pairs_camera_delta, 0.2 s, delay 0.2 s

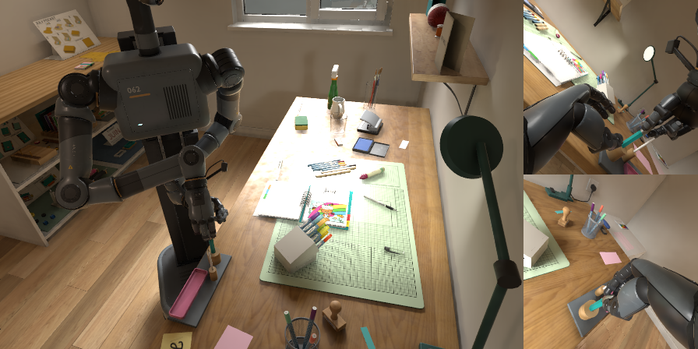R -152 168 1012, 5 81 58, 19 57 -80, 5, tips 17 36 123, 24 57 124, 6 57 124, -13 40 64. L -166 146 1123, 21 57 -79, -98 17 -14, 40, tips 17 -19 123, 26 -75 125, 6 -75 124, -13 -40 67. Base. Camera 863, -5 -80 -59

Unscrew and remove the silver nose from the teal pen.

R: position x=+1 y=+0 z=+0 rotation rx=-0.9 ry=-14.6 rz=-10.8 grip=-5 thumb thumb_x=+4 thumb_y=+23 thumb_z=-9 index index_x=-1 index_y=-13 index_z=-5 middle middle_x=+0 middle_y=-11 middle_z=-5 ring ring_x=+0 ring_y=+0 ring_z=-4 | L: position x=+0 y=+0 z=+0 grip=-1 thumb thumb_x=-1 thumb_y=+0 thumb_z=+0 index index_x=+0 index_y=+0 index_z=+0 middle middle_x=+0 middle_y=+0 middle_z=+0 ring ring_x=+0 ring_y=+0 ring_z=+0 | base forward=+0 left=+0 turn_left=+0.0
